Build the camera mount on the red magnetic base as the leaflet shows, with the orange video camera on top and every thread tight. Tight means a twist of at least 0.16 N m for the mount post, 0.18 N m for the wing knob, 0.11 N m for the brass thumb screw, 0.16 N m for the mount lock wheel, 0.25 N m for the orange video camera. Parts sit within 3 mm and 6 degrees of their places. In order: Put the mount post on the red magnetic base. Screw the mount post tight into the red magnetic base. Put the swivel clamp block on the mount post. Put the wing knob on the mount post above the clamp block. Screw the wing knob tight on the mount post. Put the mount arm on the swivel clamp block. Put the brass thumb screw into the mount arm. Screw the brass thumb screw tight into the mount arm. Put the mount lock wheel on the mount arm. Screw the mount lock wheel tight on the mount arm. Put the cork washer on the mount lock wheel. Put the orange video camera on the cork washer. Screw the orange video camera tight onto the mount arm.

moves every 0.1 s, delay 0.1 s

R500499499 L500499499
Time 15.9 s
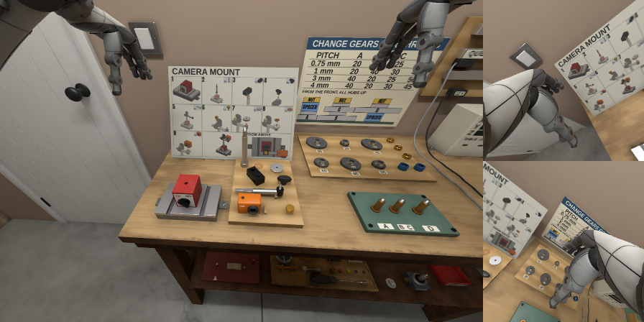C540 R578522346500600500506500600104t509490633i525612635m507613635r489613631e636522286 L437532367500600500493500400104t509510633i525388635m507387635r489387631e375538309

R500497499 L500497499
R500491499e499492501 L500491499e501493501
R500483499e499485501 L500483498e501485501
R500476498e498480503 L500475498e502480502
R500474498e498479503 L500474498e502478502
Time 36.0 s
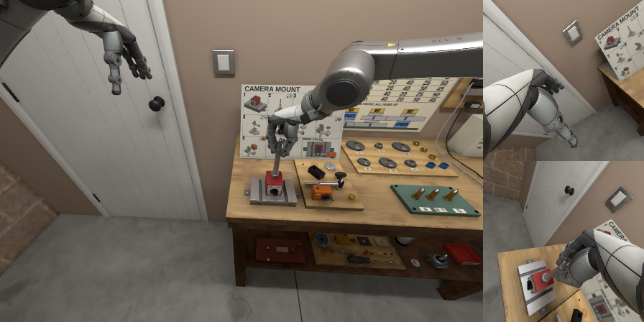C540 R529574353500600500438500579010t516536634i525563635m507562635r489543571e621507296 L437532367500600499493499400104t509510633i525388635m507387635r489387631e375538309

R500499499t502524490i498489495r500500497
R499499499500501500500t502527489i498487495m499490495r500500497
R499499499500512500500t502526489r500500497
R499499499500526500500t502526489r500500497
R498499499500540500500t502526489r500501497
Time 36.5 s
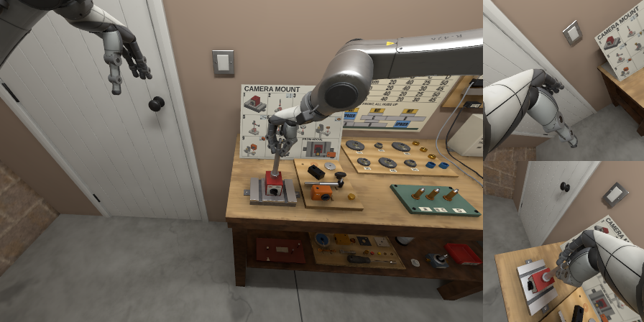C540 R529574353500600500448500586006t517539633i526562634m506561633r489543566e620505296 L437532367500600499493499400104t509510633i525388635m507387635r489387631e375538309

R498499499500550499500t502526489r500501497e455467513
R498499500500556499500t502525489r500501497
R498499500500559499500t502525489m500492496r500501498e438476521
R498499500501560499500t502525489i497488495r500501498
R499499501501560498500t501524490r500501499
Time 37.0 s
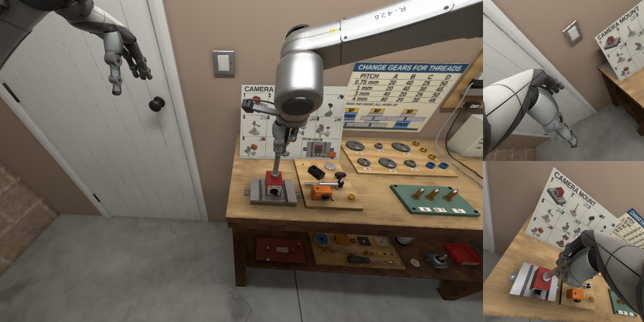C540 R529575353499600499540501592006t517539633i526562635m506560633r489545561e599491302 L437532367500600499493499400104t509510633i525388635m507387635r489387631e375538309

R499499501500560498500t501524490r499502499e445502520
R500499501500560499500t501524490m500493496
R500499501501560499500t501523490
R501499501500560499500t501523490e467512514
R502499501500559500500t501523491e473510510
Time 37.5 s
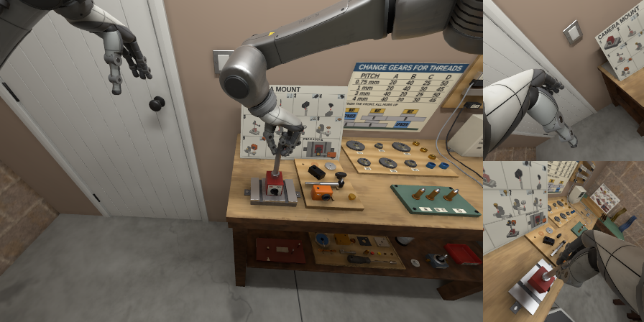C540 R529574352500600500600500505006t517540633i526562635m506561633r488547560e574492312 L437532367500600499493499400104t509510633i525388635m507387635r489387631e376538309

R502499500501559500500t501523490
R502499500501560500500t500523490
R503499500500559500500t501524490i497485495m500490496e507519511
R503499499500559500500t501525490
R502499499500560500500t501525490
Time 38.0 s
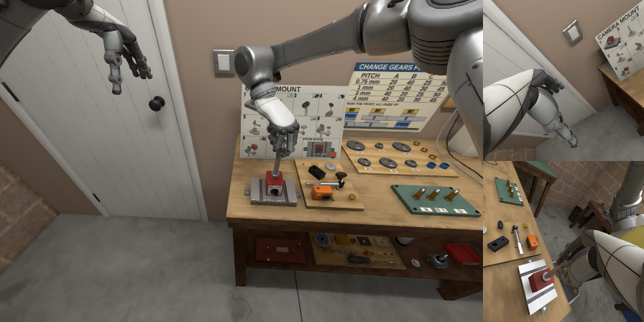C540 R529574352500600500551500414005t517540633i527562635m506561633r488547560e570499317 L437532367500600499493499400104t509510633i525388635m507387635r489387631e376538309

R502500499500560501500t500524491i496487495m500491496
R502500498500559501500t500521492i496488495m500492497
R502500498500560501500t499519493i497490496m500494497
R502500498500560501500t499517494i497491497m500495498
R502500497500560501500t499516494i498492497m500496498e544488474
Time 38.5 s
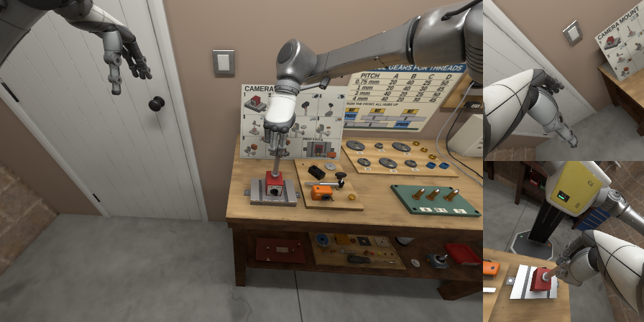C540 R528574353501600500447501415006t517539634i526562635m507560634r488547560e588502314 L437532367500600499493499400104t509510633i525388635m507387635r489387631e375538309

R502500497500560501500t499515495i498491497m500497499
R501500497500560501500t499515495e540489468
R501500497500560501500t499516494m500496498e534489469
R500500497500559501500t499517494e521483470
R499500497501559501500t499515495i497492497e501470472
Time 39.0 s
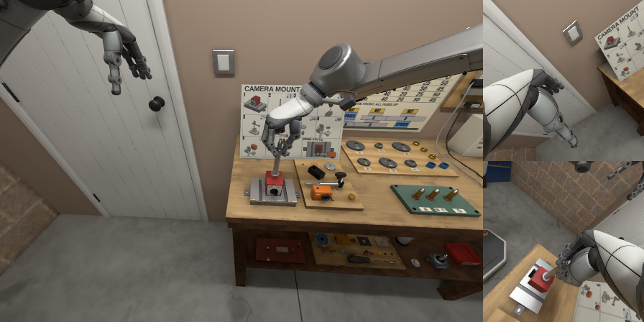C540 R529575353501600499400501509006t517539634i527561635m507561634r488547560e608494298 L437532367500600499493499400104t509510633i525388635m507387635r489387631e375538309

R498500497501552501500t499507498i499497499m500498500
R498500498501542501500t500499500i501500500m500500501
R499500498500526500500i501501500m500501500e469472490
hold
R500500499500492500500t500501500i500502500m500502500
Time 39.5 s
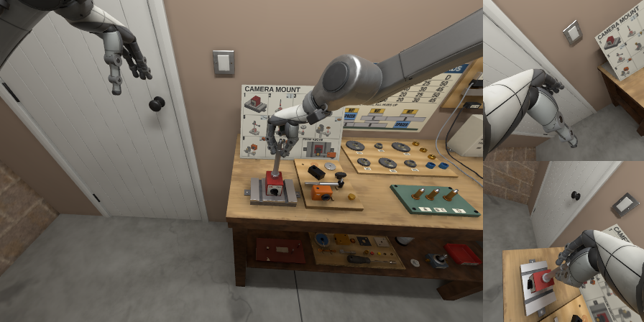C540 R529575354500600500432500573010t516536634i527562635m507561634r488547560e600476286 L437532367500600499493499400104t509510633i525388635m507387635r489387631e376538309

R500500498500476500500t500500499i500503500m500503500
R502500499500461500500t500497499i500506500m500506500r500499502
R503499500500449500500t499496499i499506500m500506500r500498505
R503499501500443501500t499495500m500504501r500499506
R501500500499441501500t500499501m500502501r501499506
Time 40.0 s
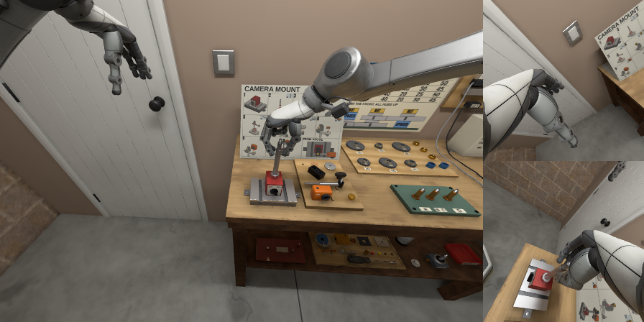C540 R529575353501600500402501519020t516532633i527569635m507568634r488545564e613494294 L437532367500600499493499400104t509510633i525388635m507387635r489387631e375538309

R499500499499440501500r501499505
R499499498499440500500r500498504e462523538
R499499498499441499500r500499503
R499499499499441499500
R499500499499441499500e446509527
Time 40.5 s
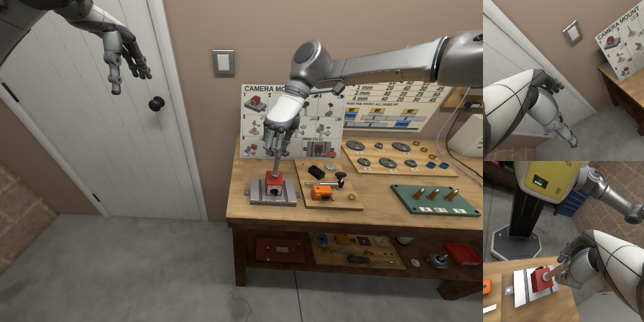C540 R529574353499600501438500421022t515531634i526570635m507569635r489543571e602510312 L437532367500600499493499400104t509510633i525388635m507387635r489387631e375538309

R499500499499440499500
R499498498500440498500
R499499498501440498500e453484505
R499499498501440498500e452465494
R500498498500441498500e460462488
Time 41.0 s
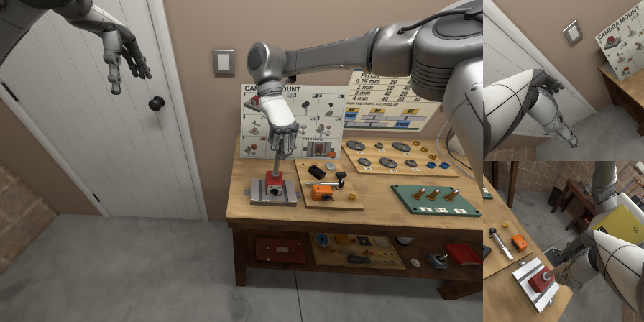C540 R529575353498600500542501409022t515531634i526570635m507569635r489543571e579510320 L437532367500600499493499400104t509510633i525388635m507387635r489387631e375538309

R501497498500441498500
R502498498501440499500e491478488
R501499499501441499500
R501498499501441499500
R501498498501440499500e520482485
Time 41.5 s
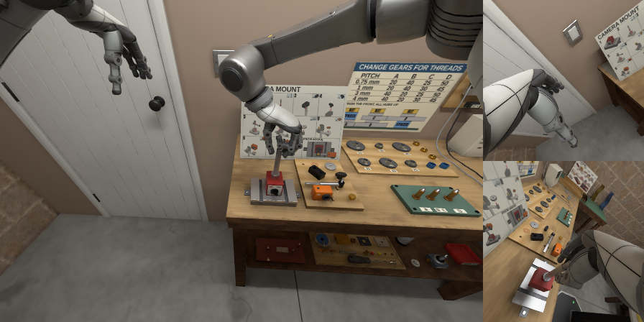C540 R529575353500600499600500495022t515531634i526570635m507569635r489544571e570494314 L437532367500600499493499400104t509510633i525388635m507387635r489387631e376538309

R501499498501440500500
R500498498501440500500e542497486
R501499498500441500500
R502499498500441500500
R501499498501440501500e558514481
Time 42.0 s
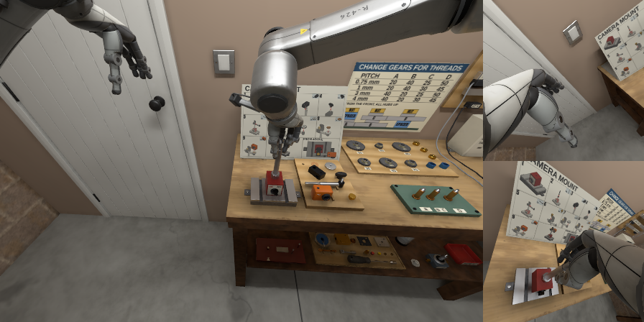C540 R529575353501600499550501587022t515531634i526570635m507569635r489544571e589490306 L437532367500600499493499400104t509510633i525388635m507387635r489387631e376538309

R501499498501441501500
R502498497500443501500t500501500
R502498498500449502500t501504500i499497500m500497500
R502499500500458503500t501505500i499496500m500496500e533531493
R501499501501472502500t501505500i500496500m500496500
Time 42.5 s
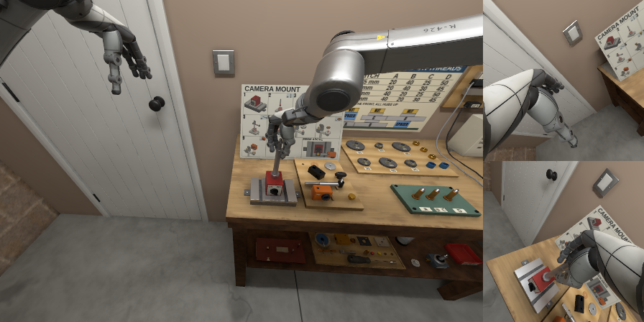C540 R529574353502600499453501588018t516534634i526568635m507568635r489543571e616501297 L437532367500600499493499400104t509510633i525388635m507387635r489387631e375538309

R500499500501487502500t501505500i500496500m500496500
Rt500500499i500496500m500496500
Rt500504499i500499500m500499500
Rt501514496i499496498m500497498r500500498
Rt502524491i498492496m500493495r500500497
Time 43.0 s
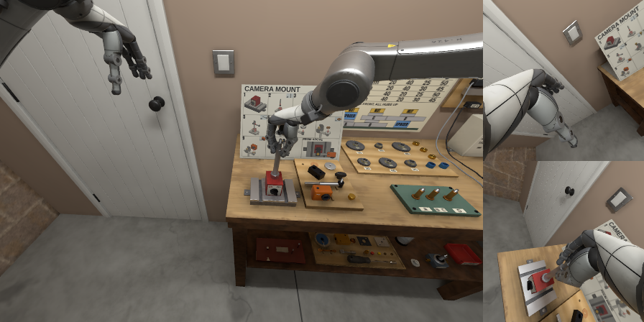C540 R529574354500600500438500579011t516536634i526563635m507563635r489543571e621507296 L437532367500600499493499400104t509510633i525388635m507387635r489387631e375538309

R500499498500504500500t503529487i498489495m499490494r500500497
R499500498499516500500t503527488m499491496r500500497
R499499499500530500500t503528488i498487495m499489495r500500497
R498499499500544499500t503527488r500500497
R498499500500553499500t502527488r500501497e450467515
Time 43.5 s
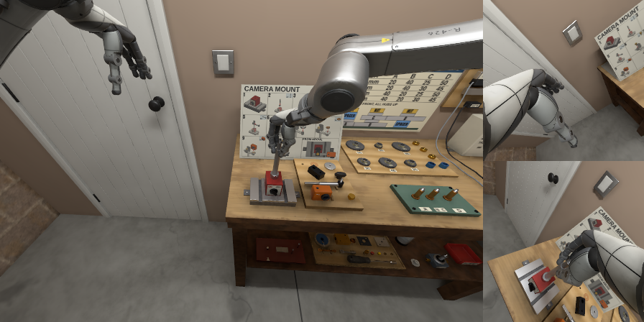C540 R529575353499600499465500594005t517540633i526563634m505560633r489544566e617502296 L437532367500600499493499400104t509510633i525388635m507387635r489387631e375538309

R498499501500557499500t502526488m501492496r500501497
R498499501501559499500t502526489r500501497
R498499501501560498500t502525490i497488496m500493497r500501497e437487522
R498499501500560498500t502525490
R499499501500560499500t502524490i497489496m500494497r500501499
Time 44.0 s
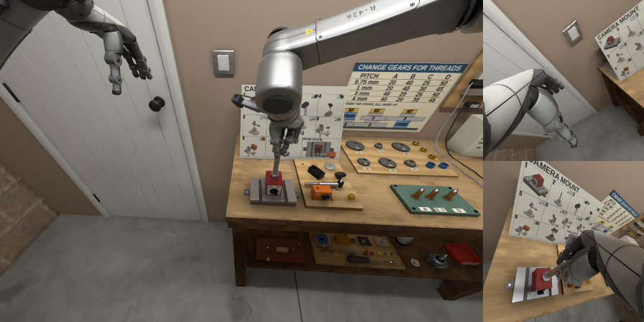C540 R529575353499600499565501576005t517540634i526563635m506560633r489545561e590489305 L437532367500600499493499400104t509510633i525388635m507387635r489387631e375538310

R500500501501559499500t501522491r500501499e457510518
R501500501501559499500t501520492i498489496m501494497
R502500501500560499500t501519493m500495498e469513514
R502500501500560499500t500519493i498490496e476512511
R502499501500560500500t500519493
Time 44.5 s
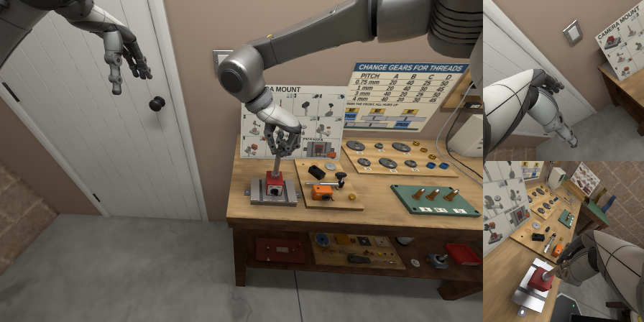C540 R529575352500600499597500477005t517540634i526563635m506560634r489546560e570494314 L437532367500600499493499400104t509510633i525388635m507387635r489387631e376538309

R503500500501559500500t500518493e501520512
R503500499500559500500t500517493
R503499499500560500500t500518493
R503499499500560500500t500519493
R503499498500559500500t500520492i497489496
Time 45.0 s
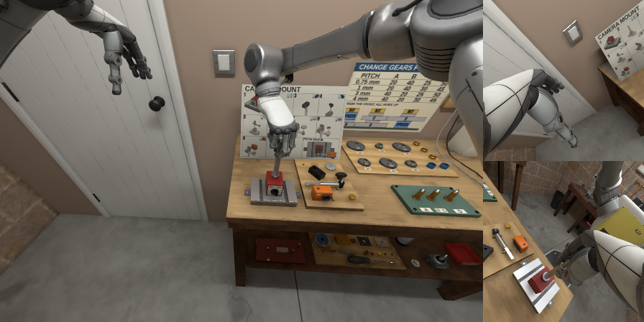C540 R529575353500600500525500403005t517540634i526563635m506560634r489546560e573502318 L437532367500600499493499400104t509510633i525388635m507387635r489387631e376538309

R503500497500560501500t500521492i497488496m500494498
R502499497500560501500t500521492
R502499497500560501500t500521492e544491478
R501500497500560501500t500521492
R501500497500560501500t500520493i497490496m501496498
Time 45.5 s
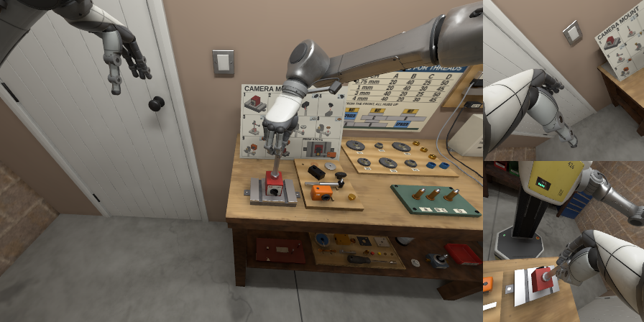C540 R528575353501600500425501434005t517540634i526562635m506560634r489546560e594500311 L437532367500600499493499400104t509510633i525388635m507387635r489387631e375538309

R501500497500560501500t500519493e539489468
R500500497500560501500t500518493m501497498e530487469
R500500497500559501500t500518494m500497499e516480471
R499500497501558501500t500514495i499493497m500498499e493466473
R498500497501550501500t500505499i500497499m500499500
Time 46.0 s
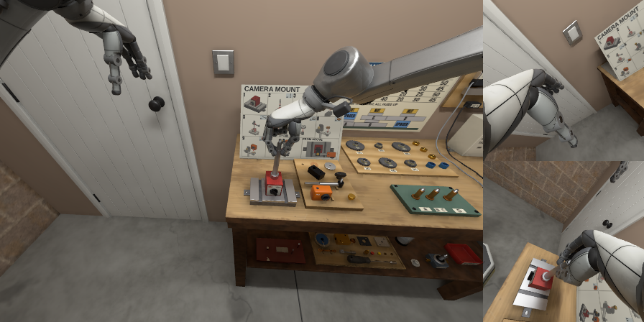C540 R529575354501600499407501536006t517539634i525563635m506560634r489546560e610491294 L437532367500600499493499400104t509510633i525388635m507387635r489387631e375538309

R498499498501538501500t500499500i500501500m500501500e462460484
R498499499500521500500
R499500498500505500500i500502500m500501500
R500500498500487500500t500501499i500502500m500501500
R501500498500471500500t500500499i500503500m500503500
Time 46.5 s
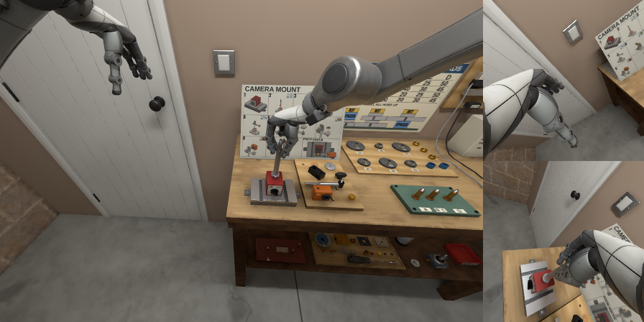C540 R529575353500600500430500571012t516535635i526564635m506562634r489546560e599476286 L437532367500600499493499400104t509510633i525388635m507387635r489387631e376538309

R503500500500457500500t500497499i500505500m500507500r500499503
R503499500500447500500t499496500i500504501m501508501r500498506
R502499500499442500500m501505501r500497507
R500499499499440501500t500499501m500501501r500498507
R499499499499440501500
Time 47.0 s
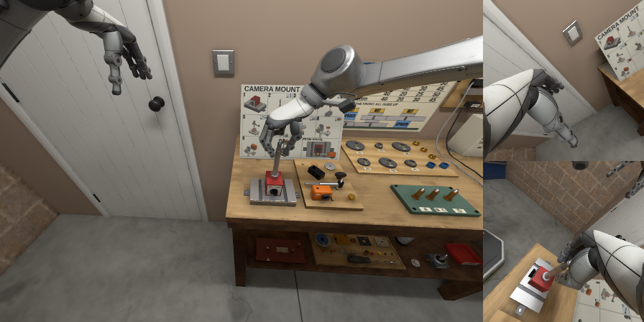C540 R529575353501600501400501491023t515531634i526570636m507570635r489543567e613501298 L437532367500600499493499400104t509510633i525388635m507387635r489387631e375538309

R499500499499441500500t500501500r500500503e459522538
R499500499499441500500
R499499499499441499500
R499500498499440498500
R499500498500440498500r500500501e448502519
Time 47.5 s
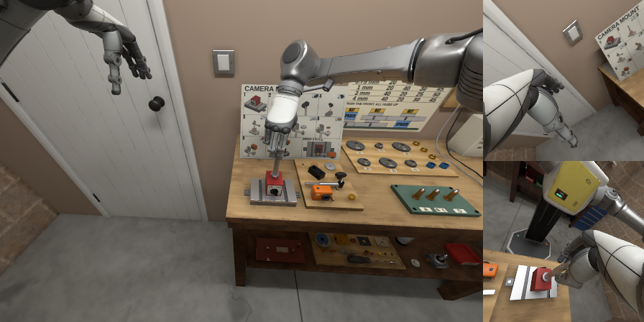C540 R529575353499600500463500407021t515532634i526570636m506569635r489543571e596512316 L437532367500600499493499400104t509510633i525388635m507387635r489387631e375538309

R499499498500441498500
R499498498500441498500e452477501
R500499499500440498500e452462491
R500498498501441498500e464463487
R501498498501441499500
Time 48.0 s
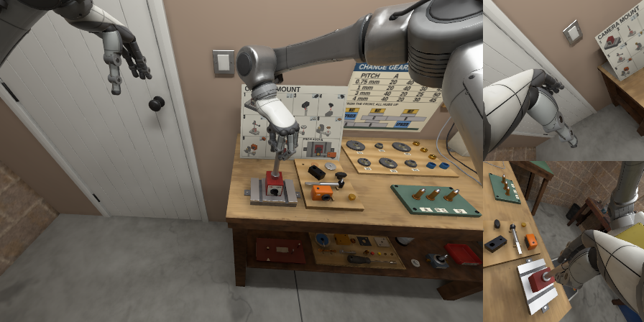C540 R529575352499600500566500425021t515532634i526570636m506569635r489543572e573504319 L437532367500600499493499400104t509510633i525388635m507387635r489387631e375538309

R502498499501441499500e494479488
R502498499501440499500
R501498499501440499500
R500498498501441499500e522484485
R500499498501441500500
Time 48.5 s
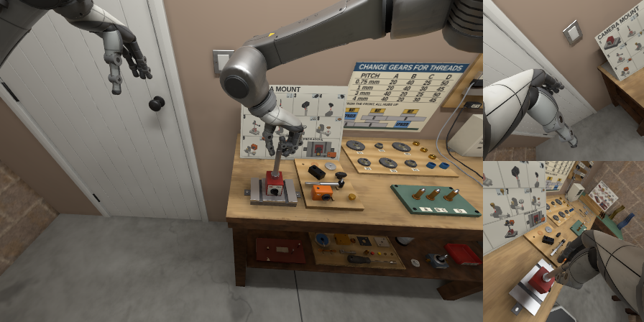C540 R530575353500600499597501524021t515532634i526570636m506569635r489543572e573492312 L437532367500600499493499400104t509510633i525388635m507387635r489387631e376538309

R500499498500440500500
R501499498500440500500
R502499498501441501500
R502499498501441501500
R501499498500442501500
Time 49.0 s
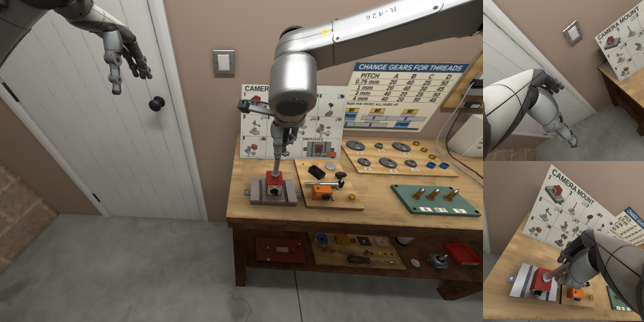C540 R529575353501600499523501597021t515532634i526570636m506569635r489543572e596491303 L437532367500600499493499400104t509510633i525388635m507387635r489387631e375538309

R501499498500444501500t500502500i500498500m500499500e552529484
R502499499501451502500t501505500i500494500m500495500
R502498499501461502500t501505500
R501499500500477502500t501505500i500494500m500495500
Rt500502499i500498499m500499499
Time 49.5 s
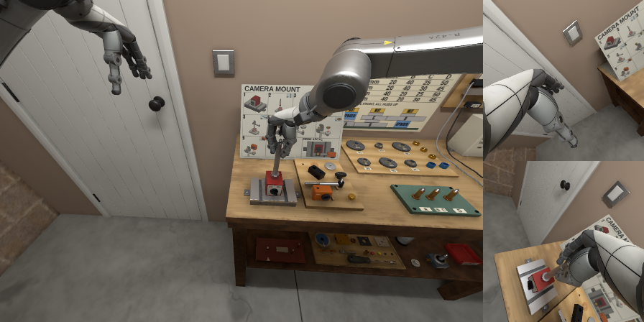C540 R529575353502600500441501581012t516536634i526564636m506565635r489543572e619504296 L437532367500600499493499400104t509510633i525388635m507387635r489387631e375538309

Rt501512496i499494498m500495498r500501498
Rt502523491i498489496m500491495r500500497
R500499499500501501500t503530487i497486494m499488494r500500497
R500499498500513500500t503529488r500500497
R499499498500527500500t503528488r500500497
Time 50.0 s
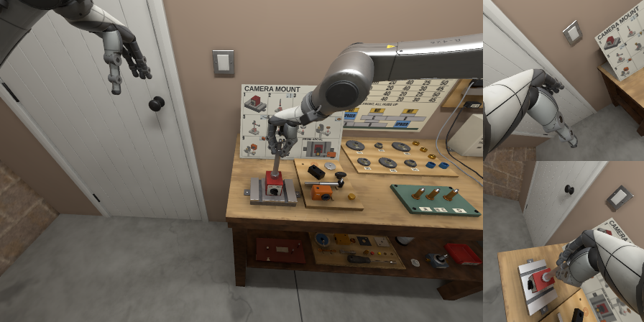C540 R529575353500600499441500581006t517539633i525561635m506560633r489543568e621507296 L437532367500600499493499400104t509510633i525388635m507387635r489387631e375538309

R498499499500541500500t503527489r500500497e467468507
R498499499500551499500t502525489i498487495m501492496r500500497
R498499500501557499500t502524490m501492497r500501497
R499499500501559499500t502523491i498488496r500501497e438479521
R499499500500560499500t501522491i497489496m500493497r500501497
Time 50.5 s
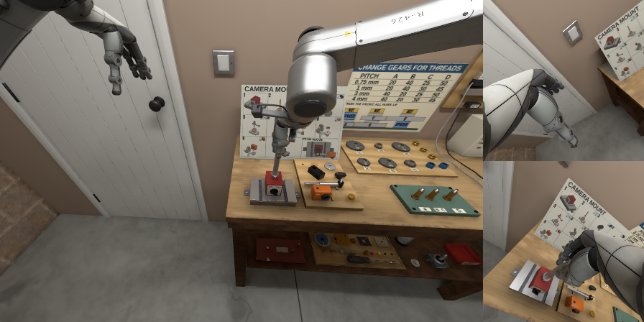C540 R529575353499600499522501598006t517539634i526562635m507561634r489544563e604493301 L437532367500600499493499400104t509510633i525388635m507387635r489387631e375538309

R499499501500560498500t501521492i497490496r500501498
R499499501500560498500t501519493i497491496m500494497e445502520
R500499501500559499500t501518494i498492497m500495498r500502499
R500500501500559499500t501517494
R501500500500560499500t501517494e470515516
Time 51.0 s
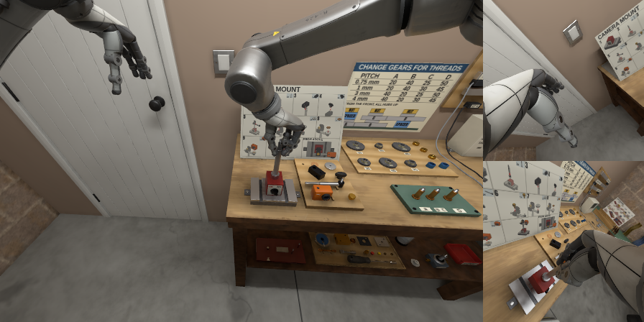C540 R530575353500600499597501525007t517539634i526562635m507561634r489546561e577491311 L437532367500600499493499400104t509510633i525388635m507387635r489387631e376538309

R501500500500560500500t501517494e474511511
R502500500501559500500t501517494
R502500500501559500500t500517494i498491497m499494497
R502500500500559500500t500517494e508520511
R502500499500560500500t500517494
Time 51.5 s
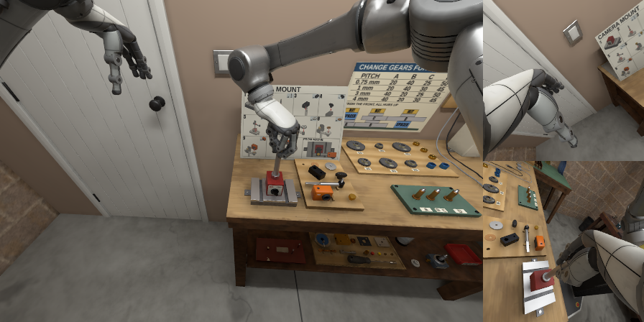C540 R529575352500600500567500426006t517539634i526562635m506561634r489547560e569498317 L437532367500600499493499400104t509510633i525388635m507387635r489387631e376538309

R502500499500560501500t500518493
R502499499500560501500t500518493i498490496
R502499498500559501500t500518493m500494497
R502499498500559501500t500518493m500493497
R501499497500560502500t500519493i497490496
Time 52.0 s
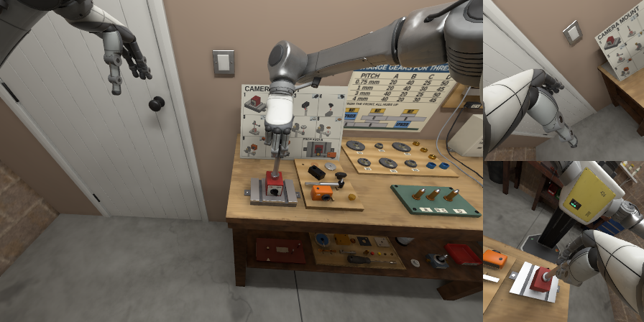C540 R529575353501600500465501406006t517539634i526562635m506561633r489547560e584503316 L437532367500600499493499400104t509510633i525388635m507387635r489387631e375538309

R501499497500560502500t500520492i497489496e544488473
R501499498500560501500t500521492
R500499498500560501500t500520492e539489469
R500499498501560501500t500520492e534489469
R500500498501560501500t500520492i498490496e521482470
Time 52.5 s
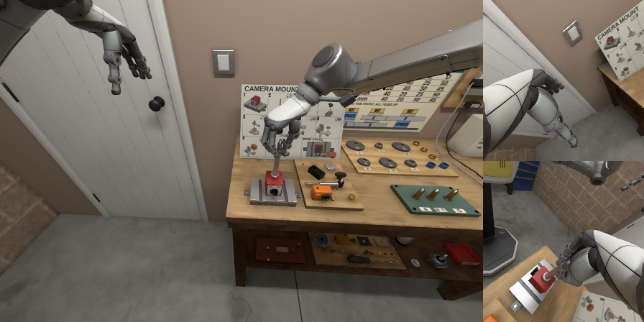C540 R529575353502600499401501489006t517539634i525562635m506560633r489547560e605496301 L437532367500600499493499400104t509510633i525388635m507387635r489387631e375538309

R499500498501559501500t500517494i498491497m500495498e499468472
R498499498501551501500t500507498i499496499m500498499
R498499498501541501500t500499500i500501500m500501500
R499499499501525501500e471474490
R499499499501508500500i500502500m500501500
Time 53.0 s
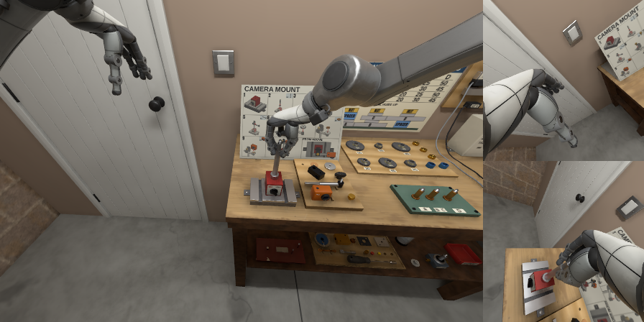C540 R529575353500600500430500571009t516536634i526562635m506561634r489547560e601477287 L437532367500600499493499400104t509510633i525388635m507387635r489387631e375538309

R500500499500490499500t500501499m500501500
R501500499500476499500t500500499i500503500m500503500
R502500499500462500500t500498499i500505500m500506500r500499502
R502499500500450501500t499497500i500505500m501507501r500498506
R503499500499445501500t499496500r500497507
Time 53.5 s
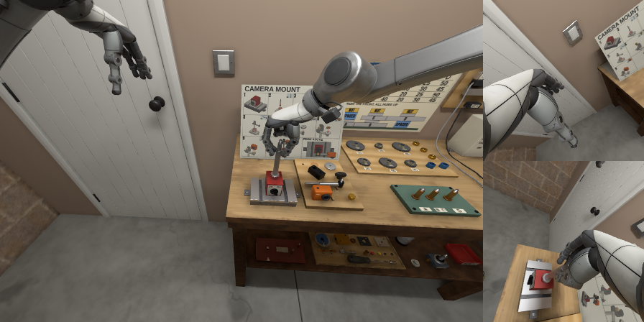C540 R528575353501600500408501539017t516534633i526567635m506566634r489546562e609488291 L437532367500600499493499400104t509510633i525388635m507387635r489387631e375538309

R502499500499443501500t500498501m501502501r500498507
R500499499499443501500r500499505
R498500498499443500500
R499500498499443500500e456518536
R499500499499443500500r500500501
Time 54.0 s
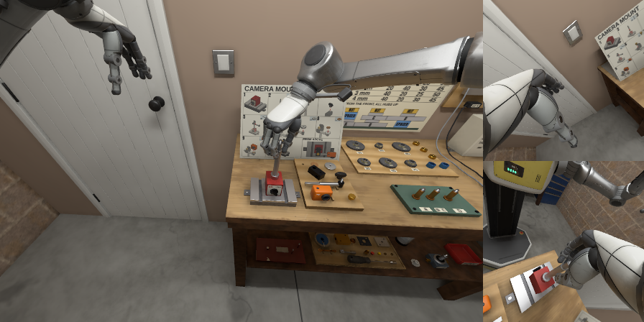C540 R529575353500600501420500440022t515531634i526569635m507569635r489543571e607509308 L437532367500600499493499400104t509510633i525388635m507387635r489387631e375538309

R499499499499443499500
R499499499500443498500e448505522
R499499499500443498500
R499499498500443498500e455493509
R499500498500443498500e455476499
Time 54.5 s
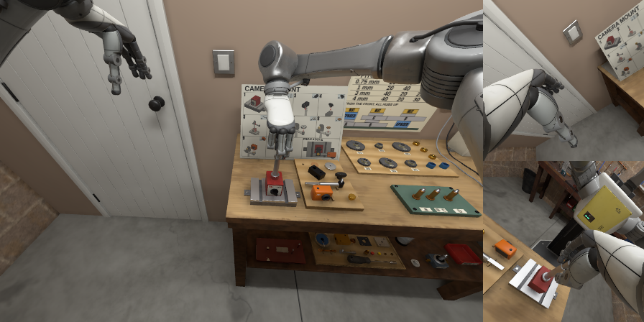C540 R529575353499600500512500401022t515531634i526569635m507569635r489543571e585513320 L437532367500600499493499400104t509510633i525388635m507387635r489387631e375538309

R500499498500443499500e457464491
R500498498500443499500e468467488
R501498498501443499500
R501499499501443499500e494479488
R501499499501444499500t500502500
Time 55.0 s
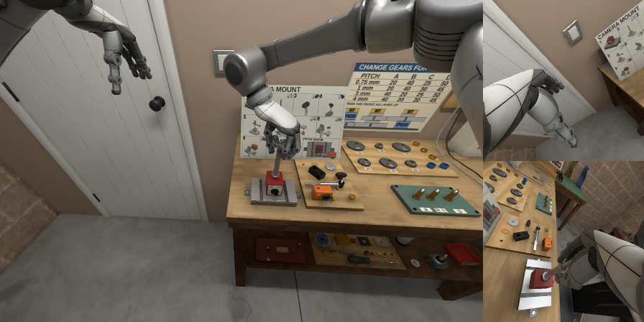C540 R529575352499600499592501461022t515531634i526569635m507569635r489543571e570498317 L437532367500600499493499400104t509510633i525388635m507387635r489387631e376538309

R501498499501450499500t501505500i500497500m500496500
R501498498501460499500t501505500i500496500
R501498498500476499500t501505500i500496500m500496500
R500499499500491500500t501504500i500496500m500496500
Rt501504500i500496500m500496500
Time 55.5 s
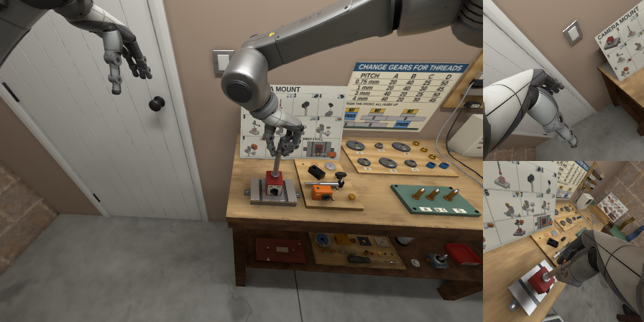C540 R529575353500600499596500529012t516536635i526565635m507565635r489543571e574491311 L437532367500600499493499400104t509510633i525388635m507387635r489387631e375538309

Rt500505498i500499499m500499499
R501499498501501500500t501514495i499495498m500494497r500500497
R501499498501511500500t502524490i498491496m499489495
R502499499500524500500t502520493i498493498m499491496r500500497
R502499500500537500500t502521492i498492497m499490495r500500497e484511510
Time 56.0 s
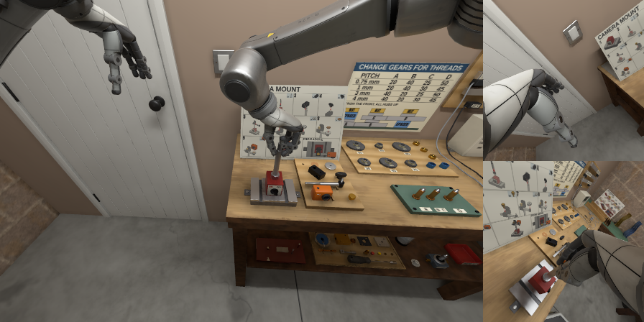C540 R529575353500600500598500518007t517540634i525562634m507564635r489544569e574491311 L437532367500600499493499400104t509510633i525388635m507387635r489387631e376538309

R502499499500546500500t502524490i498490496m500489494r500500497
R502499499500552500500t502526489i498489496m500487494r500500497
R502499498500553501500t502528488i498488496r500501497
R502500498500553501500t502528488r500501497e504519511
R502500498500553500500t502528487m499486493r500501497
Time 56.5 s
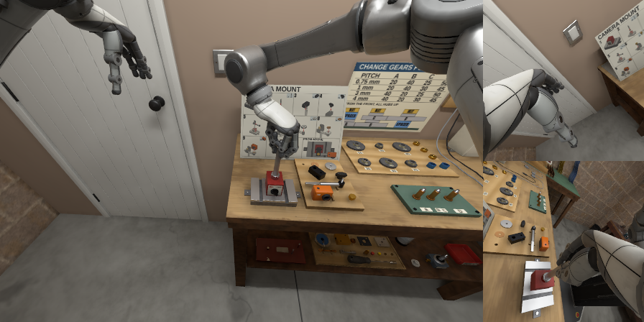C540 R529575352500600500577500436006t517540634i525561635m507563635r489544564e569499317 L437532367500600499493499400104t509510633i525388635m507387635r489387631e376538309

R501500498500553500500t502528487
R501500498500552501500t502528487i498490495r500501498
R501500497500546501500t502527488i498489495e525506498
R501500497500537501500t502527487r500502499
R500499498500528501500t502528487i498490496
